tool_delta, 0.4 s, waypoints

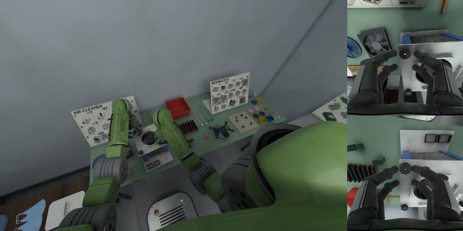R -62 710 363, -4 100 6, -88 0 -48, 28, tips 18 -22 146, 18 22 146, -18 22 147, -18 -22 147. L -262 709 404, 3 100 -6, 94 0 35, 35, tips 18 26 146, 18 -25 146, -18 -25 147, -18 25 147. Base. Head -21 52. Camera 883, 0 79 62, 100 0 0

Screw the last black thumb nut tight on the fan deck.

R500500500500500500490t500508500i500497500m500492500r500508500 L500500500500500500499t500500500i500500500m500500500r500500500 B500500500 E500500
